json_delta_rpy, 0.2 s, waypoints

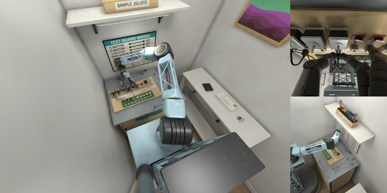R 663 110 67, -60 -1 -80, 0 -100 2, 8, tips 0 -17 175, 30 95 177, 0 14 177, -30 94 177. Base. Camera 5 177 900, 50 -20 -84, -37 -93 0

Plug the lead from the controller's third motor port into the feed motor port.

{"arm": {"position": {"x": -4.6, "y": 1.2, "z": -0.2}, "rotation": {"roll": 1.0, "pitch": -2.8, "yaw": 1.3}, "grip": 0.09, "thumb": {"thumb_x": 0.0, "thumb_y": -2.6, "thumb_z": 0.3}, "index": {"index_x": 0.0, "index_y": -0.1, "index_z": 0.1}, "middle": {"middle_x": 0.0, "middle_y": 2.7, "middle_z": 0.0}, "ring": {"ring_x": 0.0, "ring_y": -1.0, "ring_z": -0.1}}, "base": {"forward": 0.1, "left": 0.0, "turn_left": 0.0}}
